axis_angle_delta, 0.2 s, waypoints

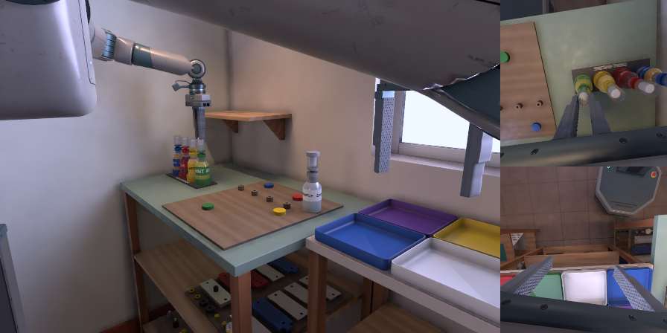R 541 -324 252, 0 0 -100, 0 100 0, 128. L 492 621 206, 0 0 -100, -21 98 0, 20. Base. Camera 133 -619 374, 41 88 -23, 90 -43 -3

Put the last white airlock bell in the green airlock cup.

right position: 0.0 0.0 0.0; rotation: 0.68 -0.73 0.07 0.1
left position: 0.0 0.0 -0.3; rotation: -0.07 -1.00 -0.06 0.1; gripper: 1.7
base: 0.0 0.0 0.0
